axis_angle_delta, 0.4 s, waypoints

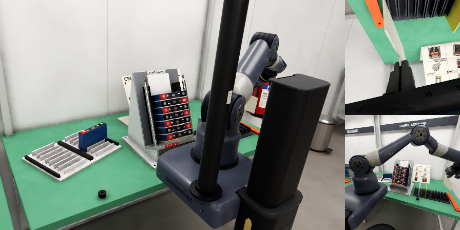R 419 -602 250, 62 1 -78, -15 98 -10, 2. Base. Camera -484 636 704, 71 -58 -40, -60 -80 8

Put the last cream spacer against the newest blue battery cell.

position: -2.7 9.9 7.7; rotation: -0.43 -0.46 0.77 25.7; gripper: 0.0
base: 0.0 0.0 0.0
